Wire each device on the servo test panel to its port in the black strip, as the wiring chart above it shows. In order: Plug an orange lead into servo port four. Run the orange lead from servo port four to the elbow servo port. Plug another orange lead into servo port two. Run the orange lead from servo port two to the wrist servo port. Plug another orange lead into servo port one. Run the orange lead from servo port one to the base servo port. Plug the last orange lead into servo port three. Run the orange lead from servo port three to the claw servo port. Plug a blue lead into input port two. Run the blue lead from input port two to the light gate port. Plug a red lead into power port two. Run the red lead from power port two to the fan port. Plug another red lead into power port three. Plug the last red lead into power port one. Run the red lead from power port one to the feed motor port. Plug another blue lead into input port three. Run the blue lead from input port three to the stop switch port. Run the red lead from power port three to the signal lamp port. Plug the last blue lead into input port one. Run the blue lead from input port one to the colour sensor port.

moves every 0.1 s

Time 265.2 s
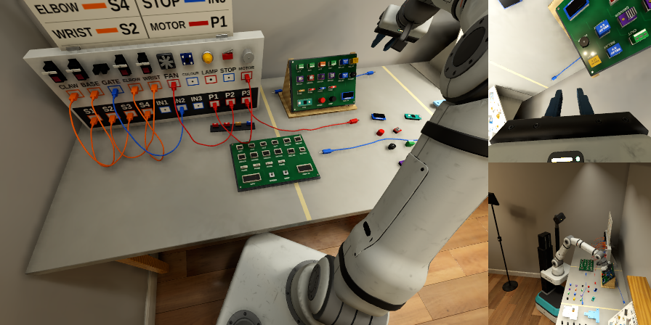C555 R608580419511581558407488535028e564524298 E521556

R546507535501513501500
R545509536501514502500
R543512537502515502500
R538519539503515500500
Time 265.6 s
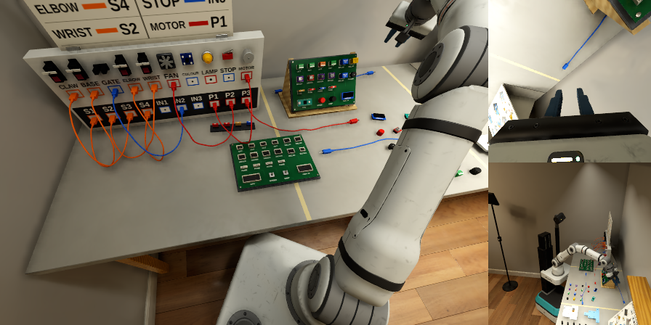C555 R626585434521581556416485552028e574539315 E521556

R531526539504516499500
R522535537504516499500
R514541532504515498500
R507537521503510498500
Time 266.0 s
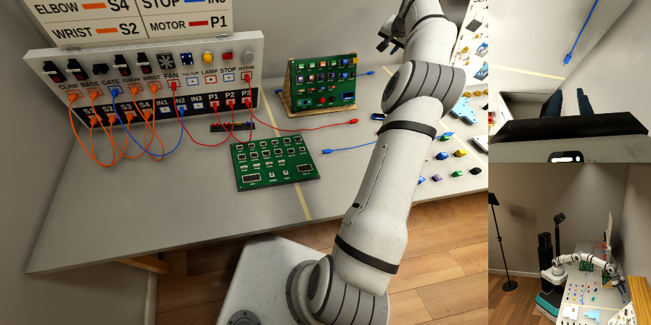C555 R635600448534578553429484568028e579558330 E521556

R503528511502505499500
R501514503
hold
R499500500
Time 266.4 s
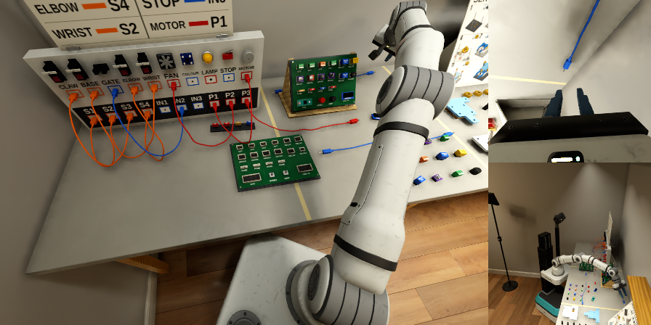C555 R635605450535577553430484570028e579561332 E521556

hold
hold
hold
R496515502499501500500
R493531505498502500500
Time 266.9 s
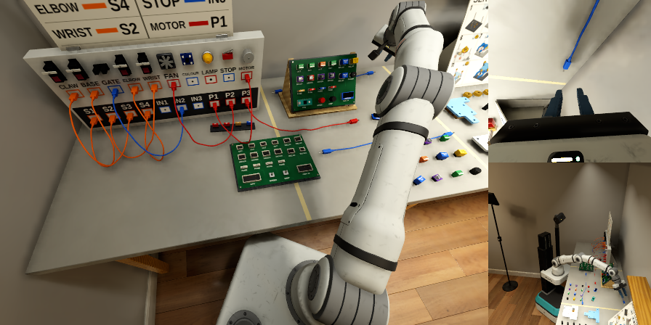C555 R635607450536577553431484570028e578562333 E521556

R493540506498502500500
R496536503
R498526500
R499516500
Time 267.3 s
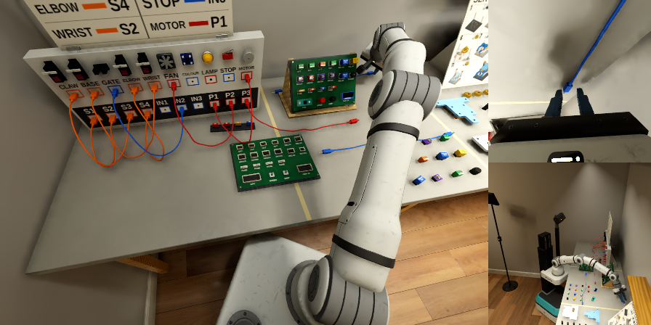C555 R632622451537578551432485572028e578565335 E521556

R500506500
hold
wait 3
R500502500500500501472
hold
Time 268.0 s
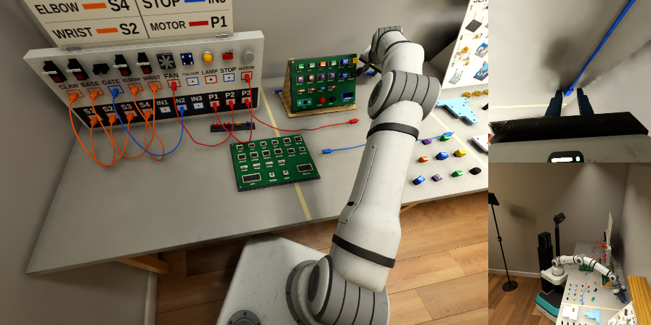C555 R633623452537578551432485572028e578566336 E521556

hold
hold
hold
hold
